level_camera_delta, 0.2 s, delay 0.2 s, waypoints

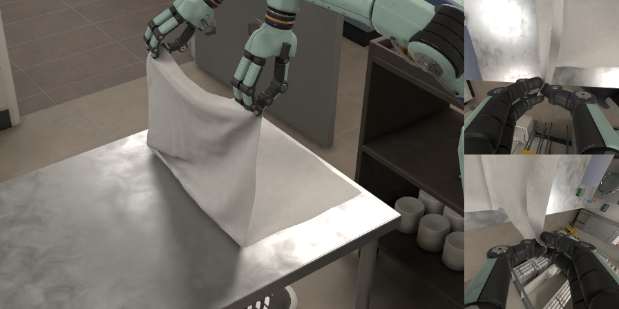R -190 875 1723, -72 69 -12, -54 -66 -53, 0, tips 0 -9 174, 15 6 173, -15 8 174. L 47 830 1381, -24 96 -17, 78 30 55, 0, tips 0 8 174, 15 -7 174, -15 -5 173. Camera 1191, 0 57 82, 100 0 0

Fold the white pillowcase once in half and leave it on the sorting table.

R471499500500501516500t500509496i500492496m500491496 L471504505499500500500t500491497i500509496m500507497
